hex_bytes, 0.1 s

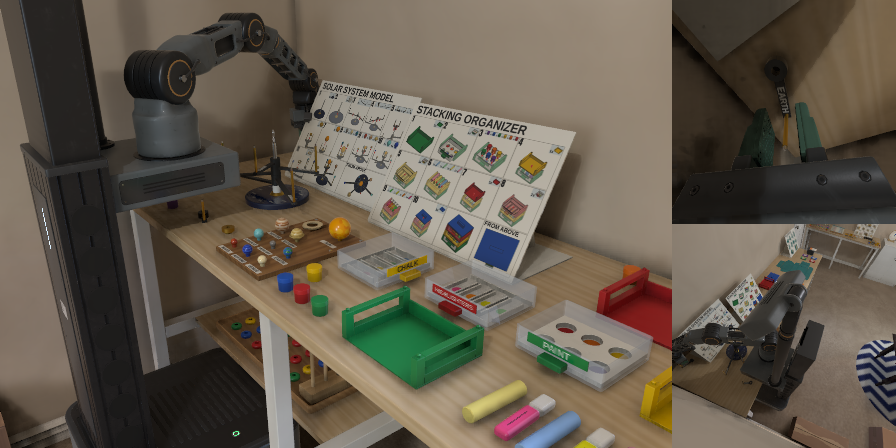R -96 454 1868, 5 100 1, -96 5 -28, 26. Base. Camera 1285, -1 37 93, 100 2 0

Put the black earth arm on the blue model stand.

8047F28438027F3801B9D800800800
